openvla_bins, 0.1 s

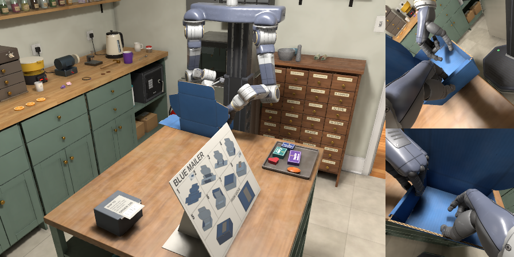R 99 -58 1789, 34 91 23, -60 40 -69, 22, tips 15 21 124, 15 73 125, 7 44 74, -10 41 66, -21 40 60. L 179 -15 1700, 2 89 45, 74 29 -60, 0, tips 18 -50 123, 15 -67 124, 7 -45 63, -10 -43 56, -22 -42 51. Base. Camera 1685, -2 -89 -45

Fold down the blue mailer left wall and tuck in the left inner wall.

128 128 128 128 128 128 63 128 128 128 128 128 128 128 128 128 128 128 128 128 128 128 128 130 128 128 128 128 0 128 128 128 128 128 128 128 128 128 128 128 128 128 128 128 128 128 128
